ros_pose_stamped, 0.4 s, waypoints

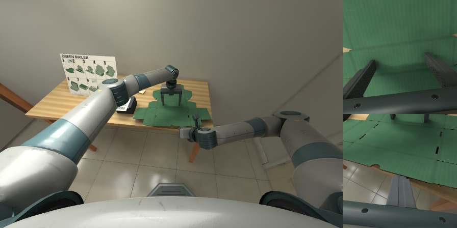R 492 -54 865, 62 34 -71, 22 -94 -26, 0. L 724 1 835, 0 0 -100, 0 -100 0, 110. Base. Head 0 52. Camera 129 -1 1470, 61 0 -79, 0 -100 0
right_pose: {position: {x: 0.4923, y: -0.0541, z: 0.8649}, orientation: {x: -0.922, y: -0.061, z: -0.345, w: 0.163}}
right_gripper: {position: 0.0000}
left_pose: {position: {x: 0.7235, y: 0.0007, z: 0.8350}, orientation: {x: -1.000, y: 0.000, z: 0.001, w: 0.000}}
left_gripper: {position: 0.1097}
base: {forward: 0.0000, left: 0.0000, turn_left: 0.000}
head: {pan: 0.001, tilt: 0.907}

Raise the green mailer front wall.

right_pose: {position: {x: 0.5193, y: -0.0539, z: 0.9183}, orientation: {x: -0.922, y: -0.060, z: -0.345, w: 0.163}}
left_pose: {position: {x: 0.7227, y: 0.0009, z: 0.8278}, orientation: {x: -1.000, y: 0.000, z: 0.002, w: 0.001}}
left_gripper: {position: 0.1100}
base: {forward: 0.0001, left: 0.0000, turn_left: 0.000}
head: {pan: -0.001, tilt: 0.907}
